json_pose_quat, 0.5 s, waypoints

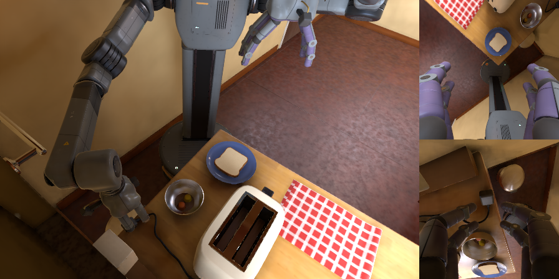R 793 -276 89, -4 8 -100, -83 -55 -1, 48, tips 22 -34 176, 22 33 176, -22 33 176, -22 -33 176. L 518 135 452, 0 0 -100, 0 -100 0, 151, tips 22 88 176, 22 -88 176, -22 -88 176, -22 88 176. Camera 1097 -121 820, -62 11 -78, 8 99 8
{"right": {"position": [0.793, -0.276, 0.089], "rotation": [0.026, -0.880, 0.472, 0.037], "gripper": 0.048, "thumb": [0.022, -0.034, 0.176], "index": [0.022, 0.033, 0.176], "middle": [-0.022, 0.033, 0.176], "ring": [-0.022, -0.033, 0.176]}, "left": {"position": [0.518, 0.135, 0.452], "rotation": [0.000, 1.000, 0.001, 0.000], "gripper": 0.151, "thumb": [0.022, 0.088, 0.176], "index": [0.022, -0.088, 0.176], "middle": [-0.022, -0.088, 0.176], "ring": [-0.022, 0.088, 0.176]}}

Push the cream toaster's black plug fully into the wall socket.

{"right": {"position": [0.798, -0.278, 0.039], "rotation": [0.025, -0.892, 0.449, 0.038], "index": [0.022, 0.034, 0.176], "middle": [-0.022, 0.034, 0.176]}, "left": {"position": [0.518, 0.134, 0.451]}}
